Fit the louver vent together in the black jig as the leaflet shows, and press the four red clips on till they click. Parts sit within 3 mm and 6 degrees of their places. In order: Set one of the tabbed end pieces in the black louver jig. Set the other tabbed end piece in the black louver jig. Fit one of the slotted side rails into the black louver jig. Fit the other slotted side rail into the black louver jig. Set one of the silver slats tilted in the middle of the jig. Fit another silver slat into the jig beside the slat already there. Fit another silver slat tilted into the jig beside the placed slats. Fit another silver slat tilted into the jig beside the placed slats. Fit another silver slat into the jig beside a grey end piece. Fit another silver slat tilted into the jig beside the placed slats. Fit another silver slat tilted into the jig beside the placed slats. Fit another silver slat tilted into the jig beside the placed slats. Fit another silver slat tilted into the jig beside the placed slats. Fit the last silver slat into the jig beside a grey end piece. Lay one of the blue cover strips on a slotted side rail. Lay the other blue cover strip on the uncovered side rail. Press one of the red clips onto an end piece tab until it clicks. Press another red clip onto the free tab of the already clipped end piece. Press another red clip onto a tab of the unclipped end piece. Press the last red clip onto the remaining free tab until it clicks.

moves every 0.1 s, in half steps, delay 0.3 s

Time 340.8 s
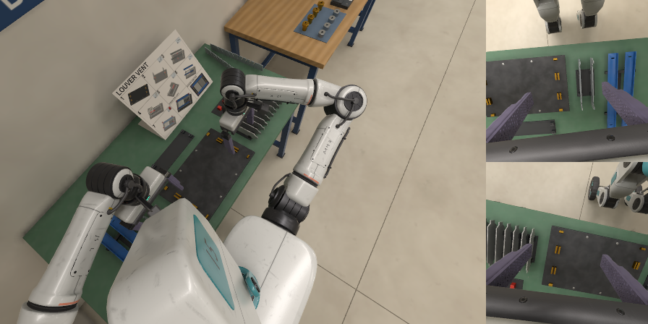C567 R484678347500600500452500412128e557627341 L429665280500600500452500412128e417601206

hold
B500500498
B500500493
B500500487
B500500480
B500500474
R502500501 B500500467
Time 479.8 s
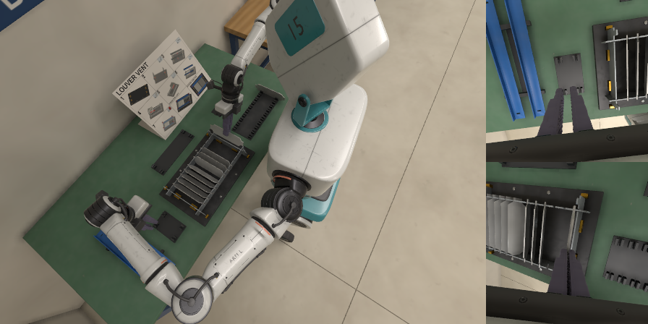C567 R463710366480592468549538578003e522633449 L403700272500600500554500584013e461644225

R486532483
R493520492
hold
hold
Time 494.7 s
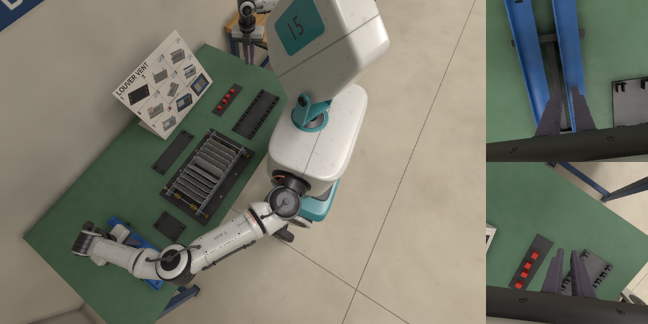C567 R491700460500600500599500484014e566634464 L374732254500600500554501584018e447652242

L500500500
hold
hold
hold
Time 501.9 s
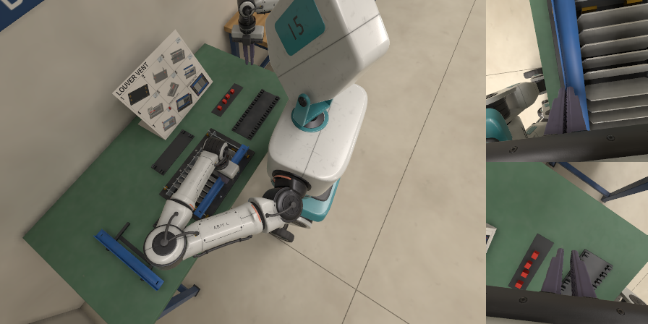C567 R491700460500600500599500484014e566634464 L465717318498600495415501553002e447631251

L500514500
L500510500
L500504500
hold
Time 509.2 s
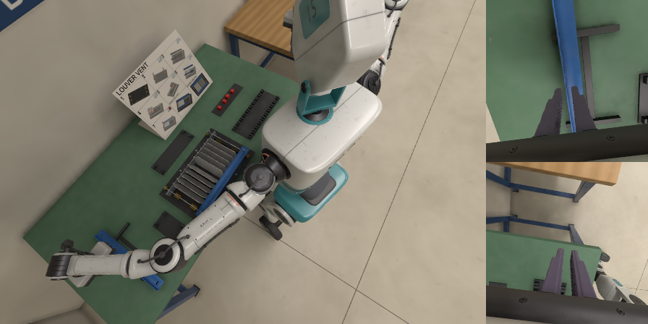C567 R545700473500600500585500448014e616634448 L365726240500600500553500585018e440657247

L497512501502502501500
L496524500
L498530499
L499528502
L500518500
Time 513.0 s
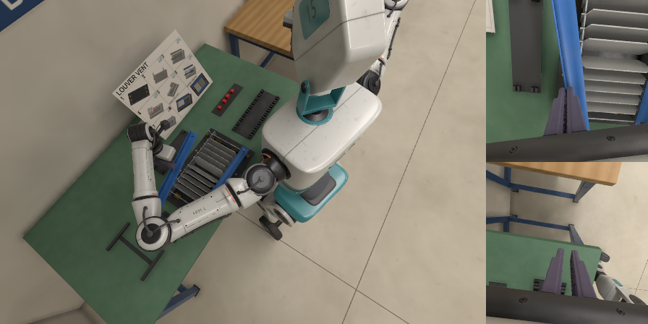C567 R545700473500600500585500448014e616634448 L411710334499600499593500464002e430651262

L507534516500506500500
L503522504
hold
hold
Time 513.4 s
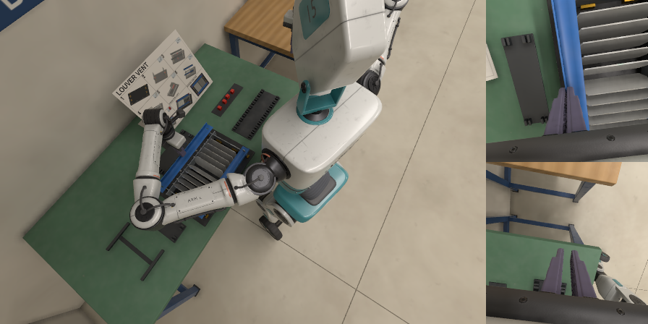C567 R545700473500600500585500448014e616634448 L418714348500600500585500447002e425649273

hold
hold
L498504499503498499500
L496508500
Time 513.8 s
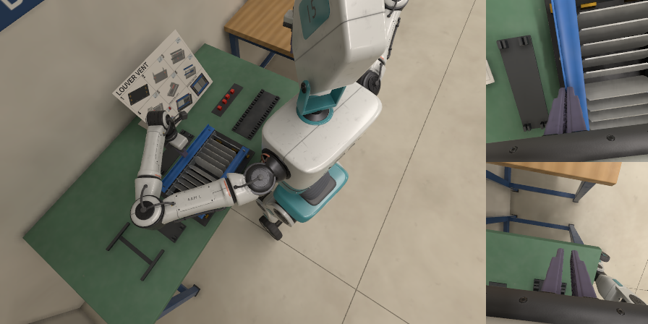C567 R545700473500600500585500448014e616634448 L418717348500600499584500446002e425650274

L498512499
L500514500
L500516500
L500516500
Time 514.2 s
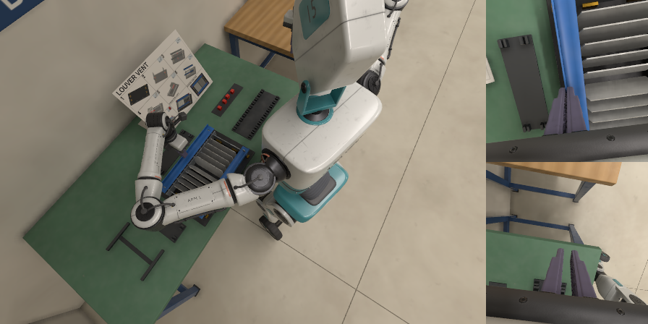C567 R545700473500600500585500448014e616634448 L418718348500600501585500447002e425651273

L500512500
L500508500
L500504500
hold
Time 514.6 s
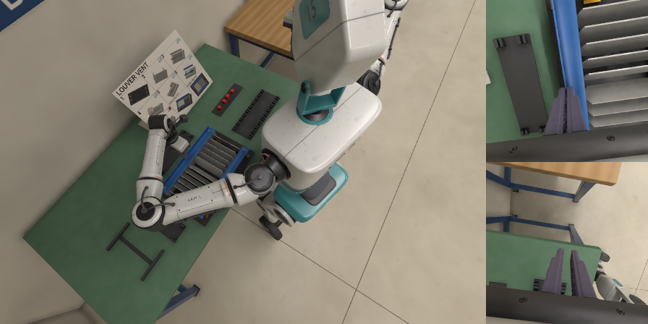C567 R545700473500600500585500448014e616634448 L418722348500600501585500447002e425652273

hold
L500502500500500500512
hold
hold
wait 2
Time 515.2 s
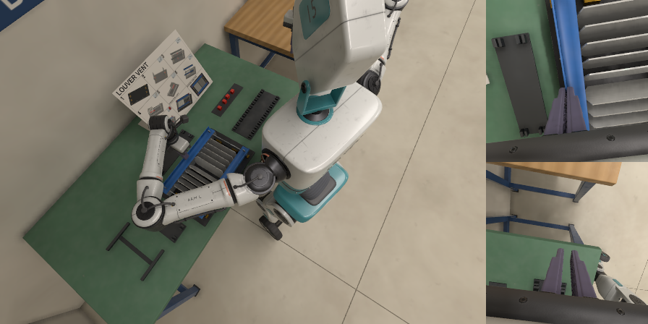C567 R545700473500600500585500448014e616634448 L418722348500600500584500446002e425652273

hold
L502478501
L503458504500498500514e501480503
L507450520500488500500
L515456538500476500500
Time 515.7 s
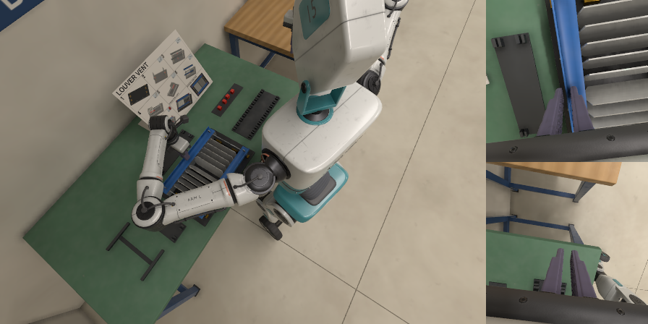C567 R545700473500600500585500448014e616634448 L418722348500600500584500447014e425652273

L524474552500468500500
L526494560500464500500
L528504561501462498500
L528508561501462498500
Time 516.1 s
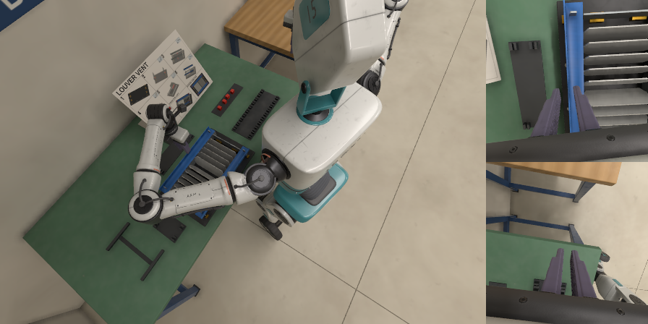C567 R545700473500600500585500448014e616634448 L420712354500600501591500458028e424648277

L527508563500462500500
L527508563500462500500
L528508561502464501500
L528508561502464501500
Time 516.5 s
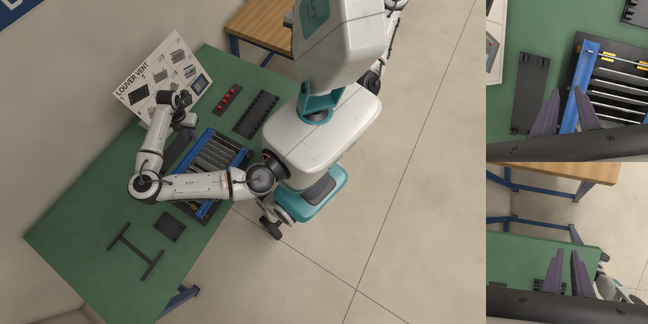C567 R545700473500600500585500448014e616634448 L426713367501600500599499486028e422646290

L527508563500462500500
L527508563500462500500e510492565
L528508561502462501500e514488562
L526506560502462501500e515494559
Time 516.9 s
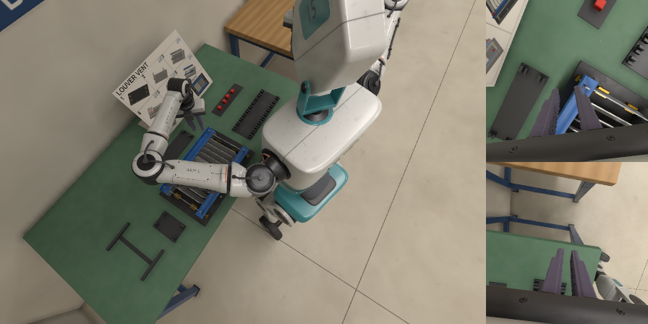C567 R545700473500600500585500448014e616634448 L433715381500600500599500514028e422645305

L526508560500462500500
L528508561500462500500
L528508561502464501500
L528508561502464501500
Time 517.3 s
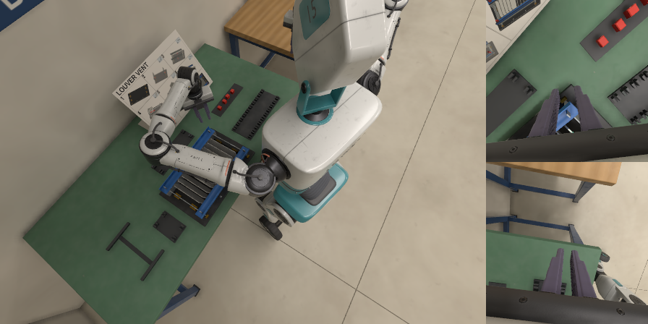C567 R545700473500600500585500448014e616634448 L439717395500600500590500543028e425643319

L527508563502462501500
L525510562502462501500
L525520557500466500500
L523528549500470500500
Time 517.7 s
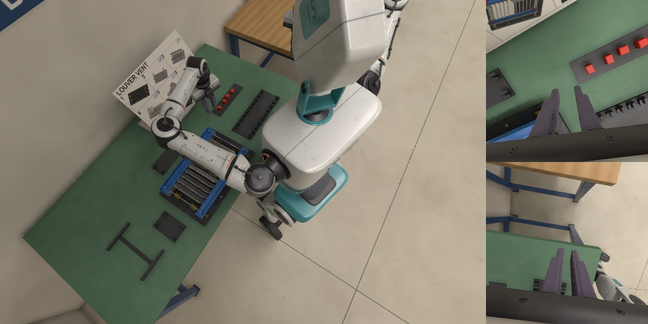C567 R545700473500600500585500448014e616634448 L445719409500600499574500567028e430644334

L515536531502480501500
L506538515502492501500
L500522504
L500506500
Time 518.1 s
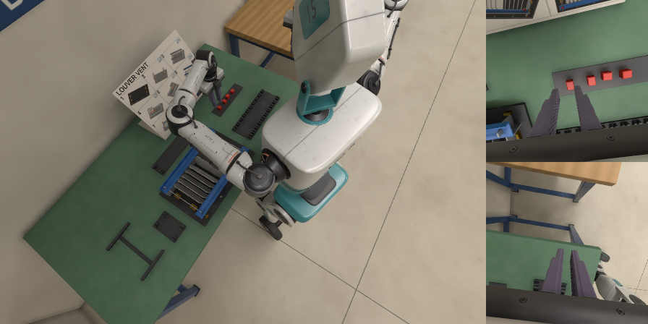C567 R545700473500600500585500448014e616634448 L450723420500600499555501583028e438647346

hold
hold
L500514500
L500528500
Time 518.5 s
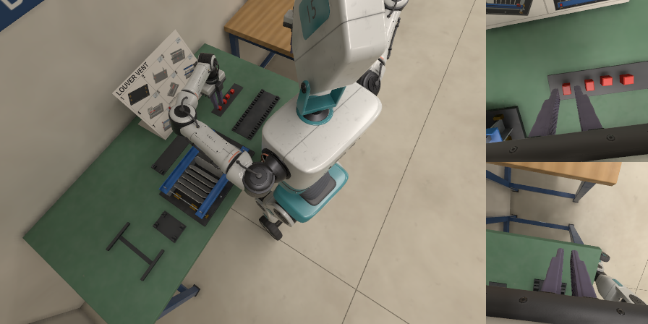C567 R545700473500600500585500448014e616634448 L451728421500600499554501584028e439650348

L500534500501500498500
L499530502
L498520499
L500506500
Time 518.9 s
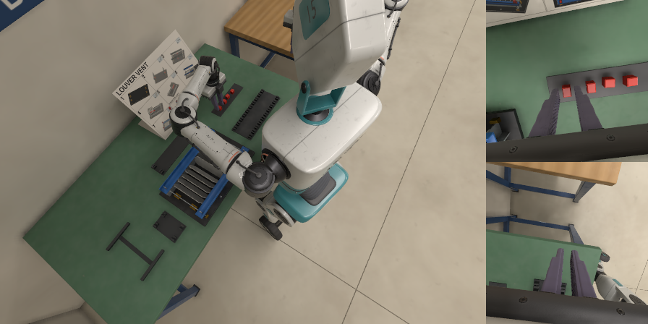C567 R545700473500600500585500448014e616634448 L451732421500600500554500584028e439651348

hold
L500498500500500500472
hold
L500500500
hold
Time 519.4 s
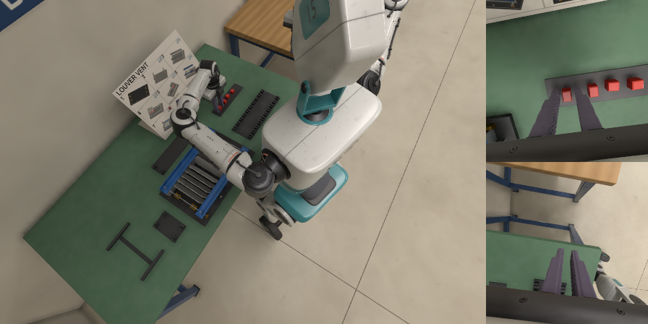C567 R545700473500600500585500448014e616634448 L451735421501600500554500584028e439654348

hold
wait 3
L499482497
L497460494
L486440472
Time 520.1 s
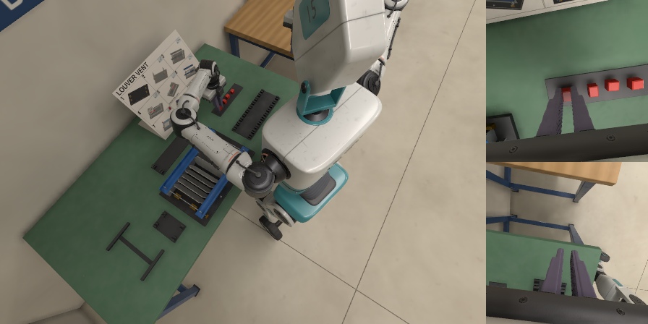C567 R545700473500600500585500448014e616634448 L451735421501600500554500584015e439654348

L475434445
L466448424500500500500
L460468412
L456482405
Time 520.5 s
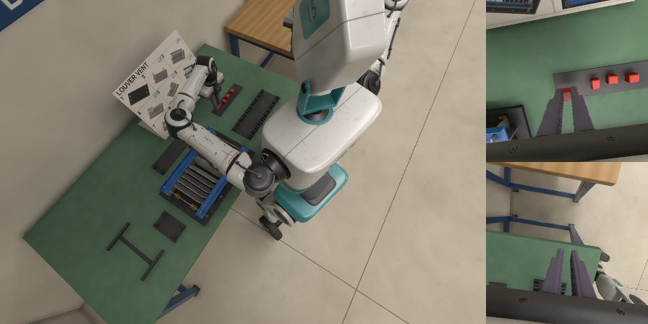C567 R545700473500600500585500448014e616634448 L448725417500600501554500584015e437649345

L456488405e468486409
L456490405
L457490403
L456490402
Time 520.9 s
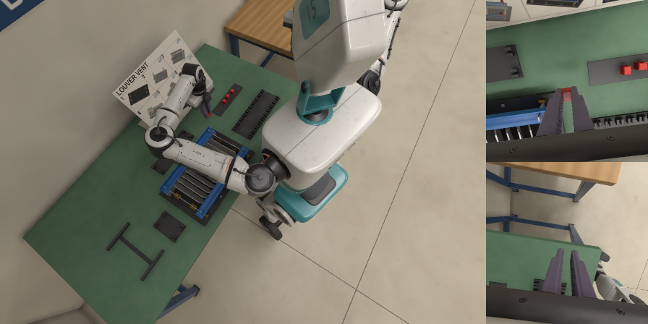C567 R545700473500600500585500448014e616634448 L439718397500600501554499584015e427644326

L455488404
L456488405
L456488405497500501500
L456488405
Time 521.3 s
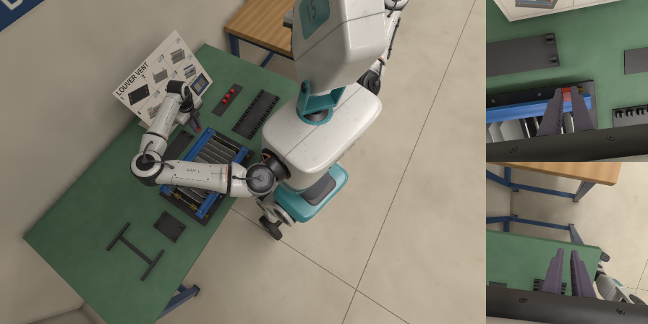C567 R545700473500600500585500448014e616634448 L430716376500600501554499584015e422643304

L456488405
L456488405e523510417
L456488405e527510421
L456490405
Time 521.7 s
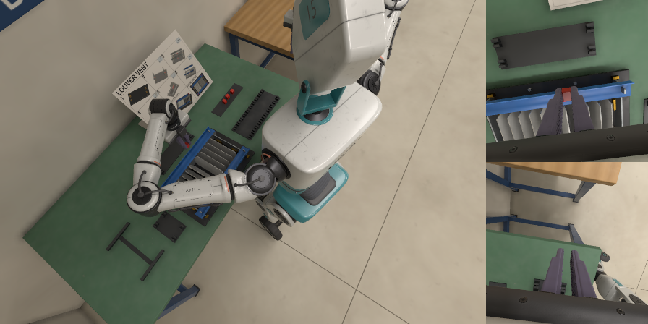C567 R545700473500600500585500448014e616634448 L420713355500600501554500584015e423646282

L456490405
L456490405
L457496408
L463510422
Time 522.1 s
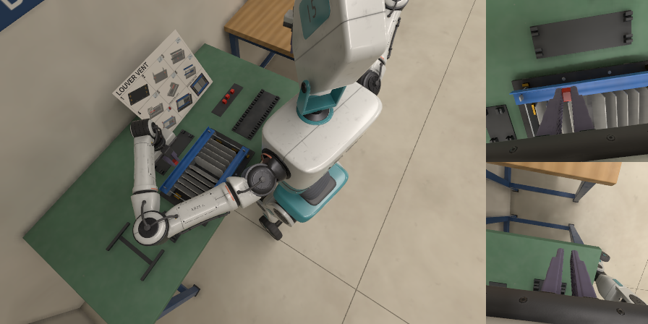C567 R545700473500600500585500448014e616634448 L410711334500600501554499584015e429649263

L471524441
L484532466
L493534487
L497522496
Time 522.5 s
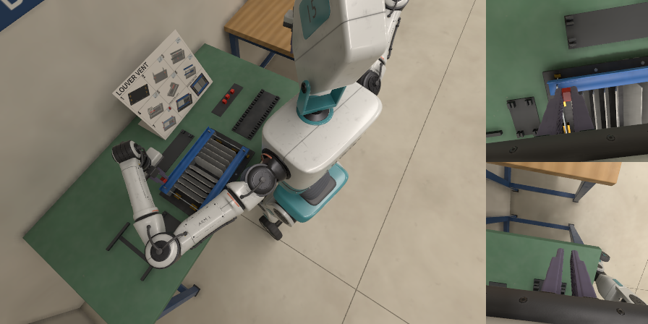C567 R545700473500600500585500448014e616634448 L401711315500600501554499584015e437654251

hold
L500500500
hold
hold
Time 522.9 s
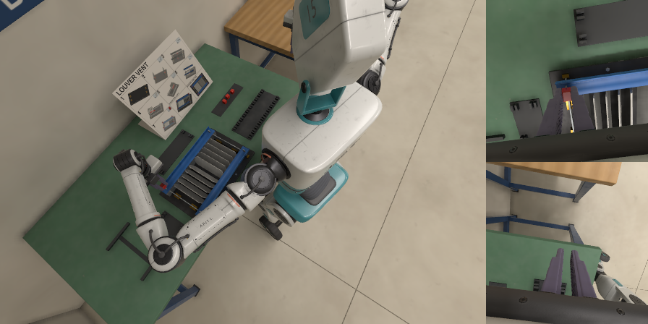C567 R545700473500600500585500448014e616634448 L400717312500600500554500584015e439656248

L500504500
L499506502500498500500
L499510502
L497514501
L498516499
L500516500
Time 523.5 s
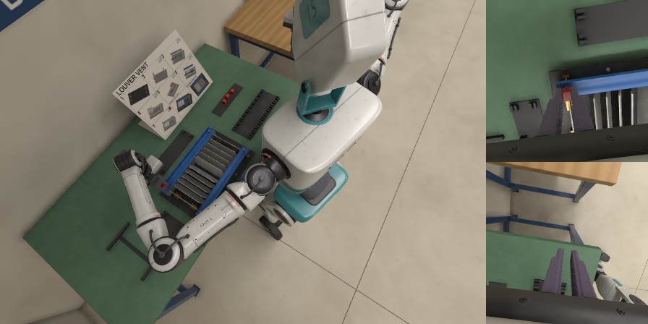C567 R545700473500600500585500448014e616634448 L400718312500600500553500585015e439656248

L500520500
L500516500
L500514500
L500518500
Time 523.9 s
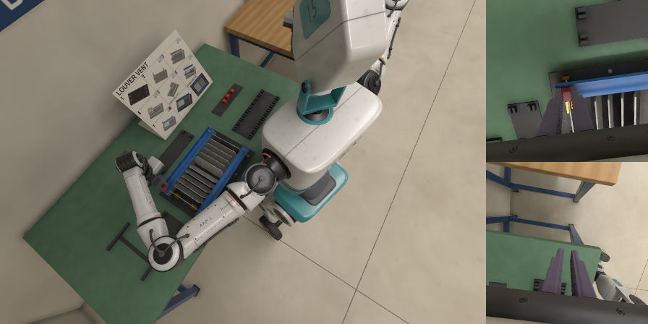C567 R545700473500600500585500448014e616634448 L399721312500600500553500585015e439656248

L501522498
L500524500
hold
hold
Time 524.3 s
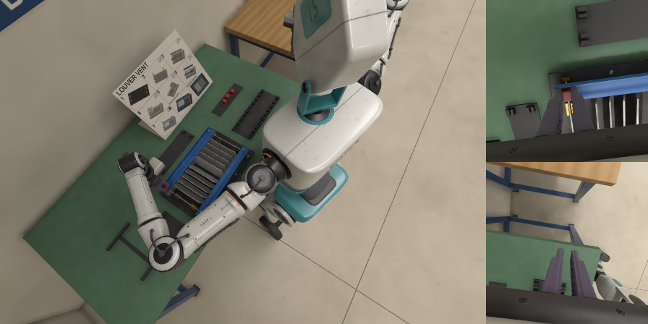C567 R545700473500600500585500448014e616634448 L399722312499600500553501585015e439656248

hold
L500520500
L500514500
L500508500
L500502500
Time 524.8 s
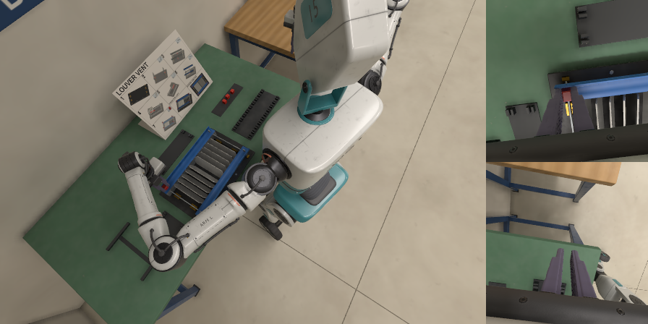C567 R546700473500600500585500448014e616634448 L399722313499600500553501585015e438656248

L500496500
L500492500
hold
hold
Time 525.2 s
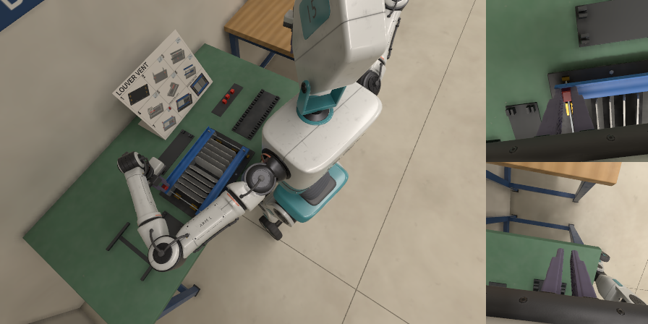C567 R545700473500600500585500448014e616634448 L399722312500600500553501585015e438656248

hold
L500498500
L500500500
L500502500
L500502500500500500510
L500502500500500500509
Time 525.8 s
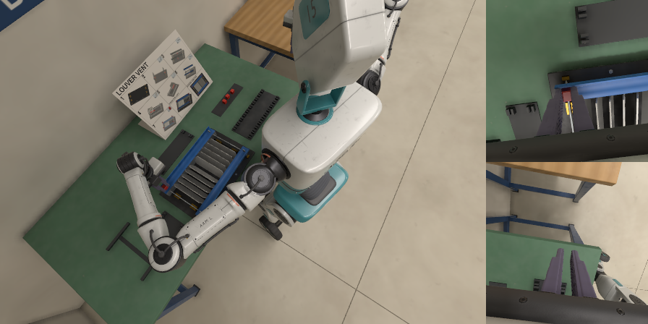C567 R545700473500600500585500448014e616634448 L399722312500600500553500585015e439656248

hold
hold
hold
hold
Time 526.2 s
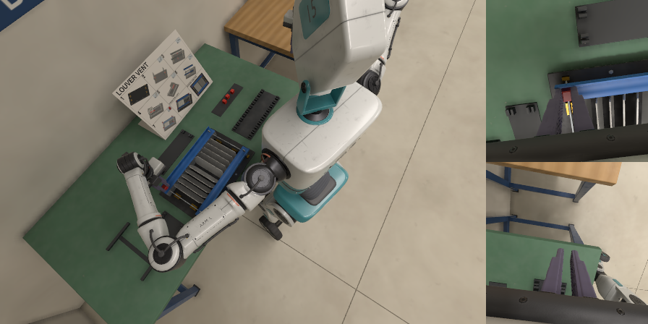C567 R545700473500600500585500448014e616634448 L399722312500600500553500585015e439656248

L500500500
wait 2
L500480500
L501456503500500500496
L509432516
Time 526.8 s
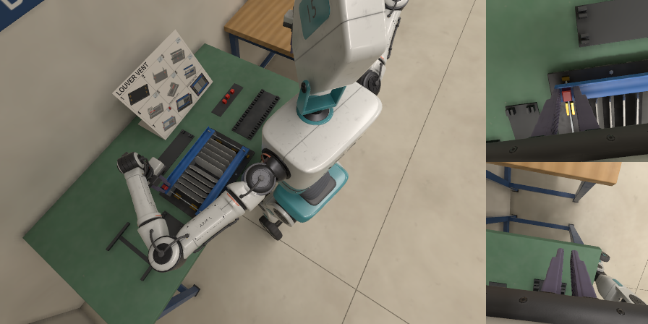C567 R545700473500600500585500448014e616634448 L399722312500600500553500585024e439656248

L517422535
L530442562
L540472584e467472552
L545498596e464468560
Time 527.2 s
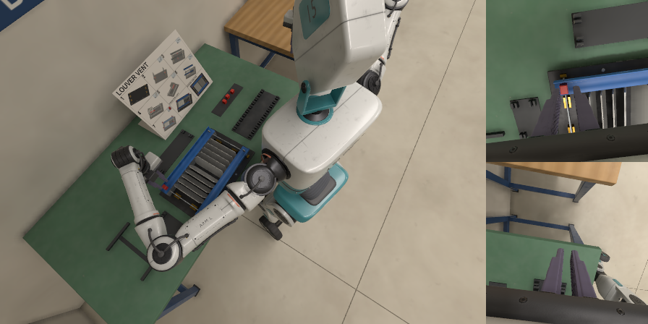C567 R545700473500600500585500448014e616634448 L401711315499600500553500585024e438655249

L544510598e466470566
L545516596
L547516597
L546516599
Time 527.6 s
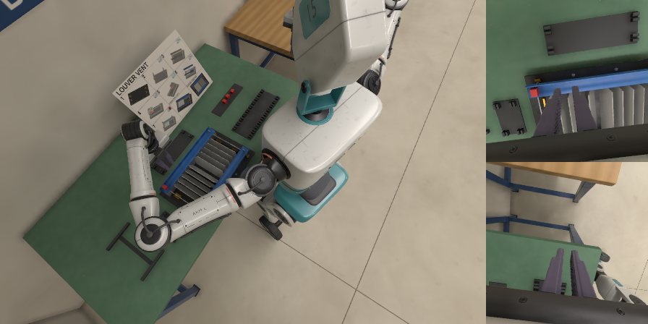C567 R545700473500600500585500448014e616634448 L410706333499600499553501585020e431650260

L546516599502502501500
L546516599e485482592
L545514596e492480596
L545514596
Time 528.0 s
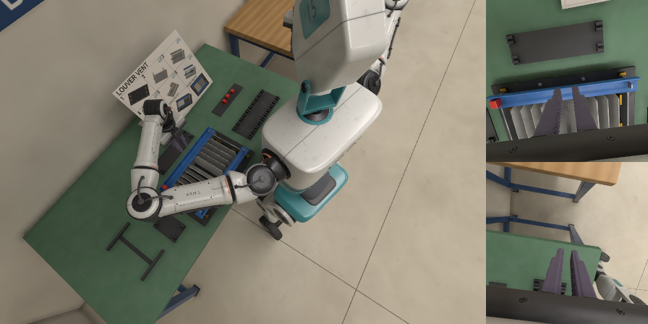C567 R545700473500600500585500448014e616634448 L420709355499600499553501585020e424645278

L546516599
L546514599
L546514599
L545516596
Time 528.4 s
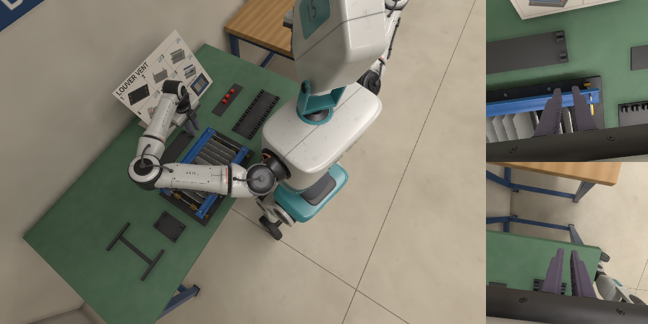C567 R545700473500600500585500448014e616634448 L430713377499600499554501584020e422641300

L545516596
L544514598
L544514598
L545518596
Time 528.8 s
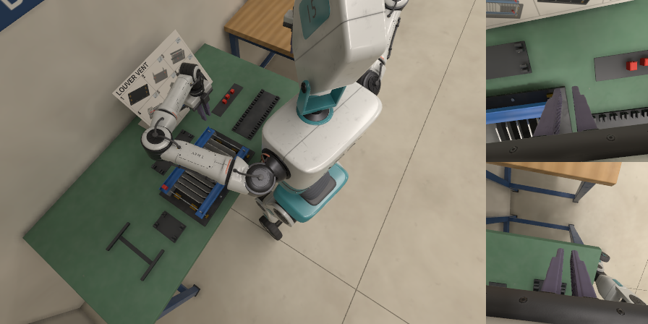C567 R545700473500600500585500448014e616634448 L441716398499600499554501584020e426642323

L544520595
L535526581
L525530562
L513534535
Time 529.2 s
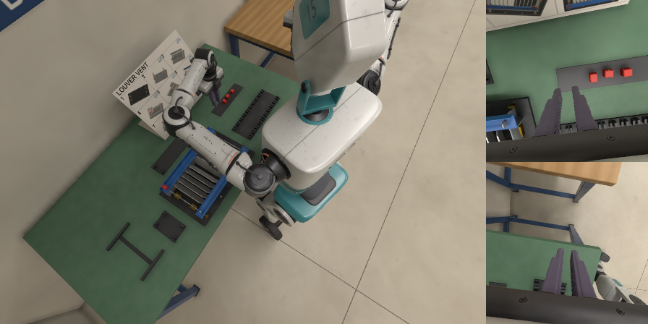C567 R545700473500600500585500448014e616634448 L451720420500600499554501584020e437645344

L504536514
L498522504
L497508501
hold
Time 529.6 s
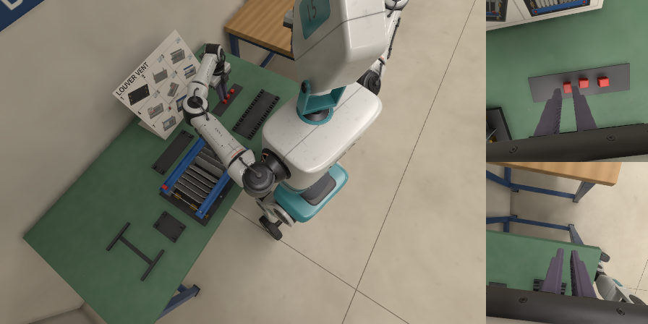C567 R545700473500600500585500448014e616634448 L457727431499600499554501584020e448651357

hold
hold
hold
hold
L500498500
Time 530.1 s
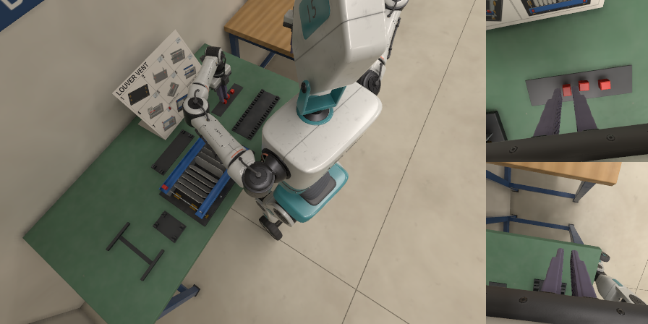C567 R545700473500600500585500448014e616634448 L456729431499600500554501584020e448652357

hold
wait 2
L500512500499500497500
L501526498
L501530498
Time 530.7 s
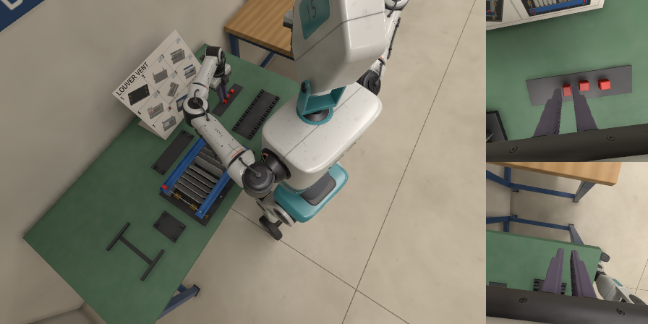C567 R545700473500600500585500448014e616634448 L456728431499600500554501584020e448652357

L500528500
hold
L500504500
L500500500
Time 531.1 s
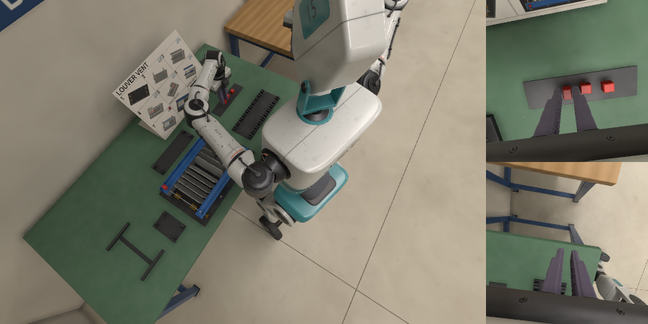C567 R545700473500600500585500448014e616634448 L456734431500600499554500584020e448655357

L500500500500500500480
hold
hold
hold
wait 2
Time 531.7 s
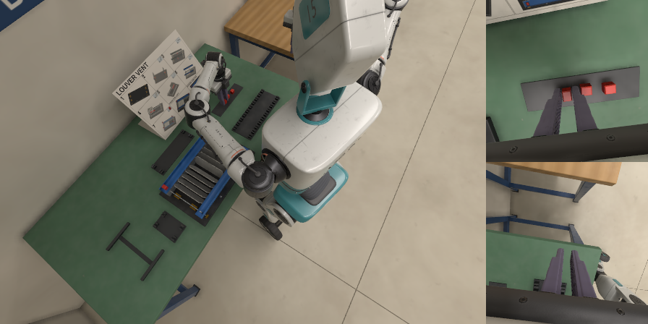C567 R545700473500600500585500448014e616634448 L457735431500600500554500584020e448656358

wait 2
L499480497
L499456493
L496436470
L494428444e455448450
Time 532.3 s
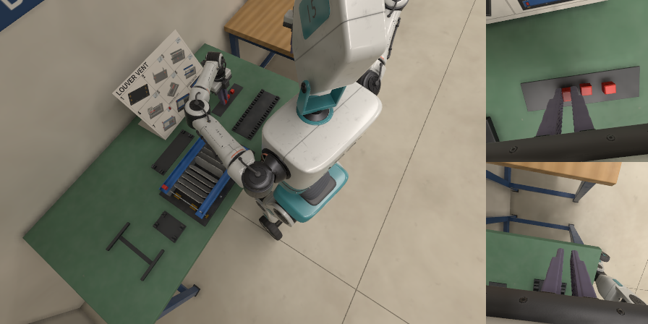C567 R545700473500600500585500448014e616634448 L457735431500600499554500584015e449656358

L490442419e443452430
L489464400e441464417
L489480391
L488486389
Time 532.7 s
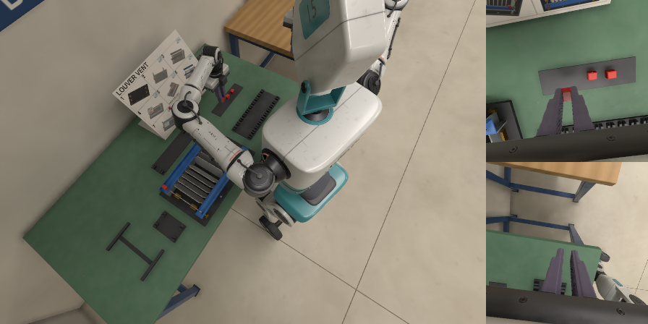C567 R545700473500600500585500448014e616634448 L455720423500600501554500584015e442647351

L488488389
L488490389
L488490390
L489490391
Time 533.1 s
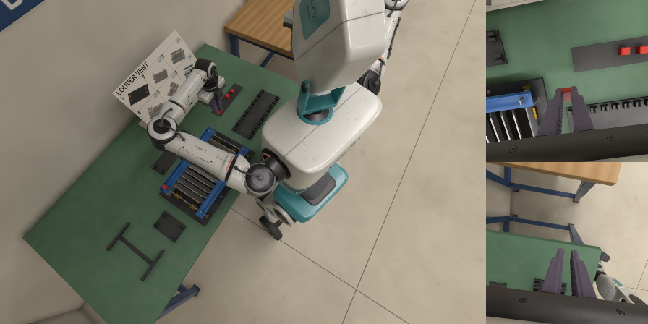C567 R545700473500600500585500448014e616634448 L453716399500600501554499584015e429641330

L490490389
L488488389
L488488390
L488488390
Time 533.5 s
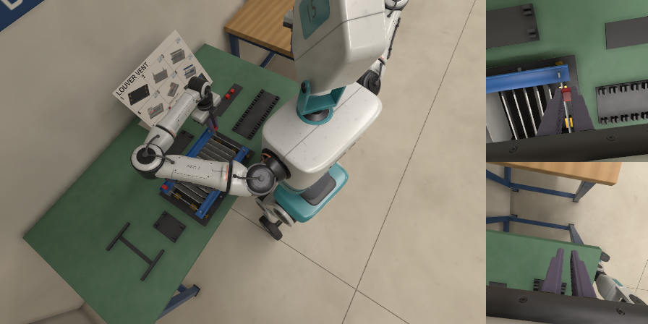C567 R545700473500600500585500448014e616634448 L450713375500600501554499584015e423640308

L488490389
L488490389
L488490389
L488488389
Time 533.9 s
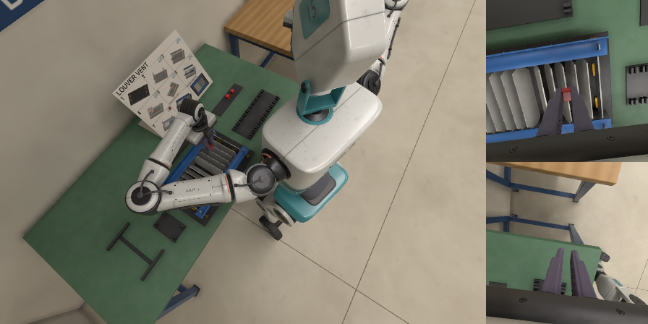C567 R545700473500600500585500448014e616634448 L447711351500600501554499584015e423643282

L488488390497500501500
L488490390
L488490389e586562419
L488490389e592562428
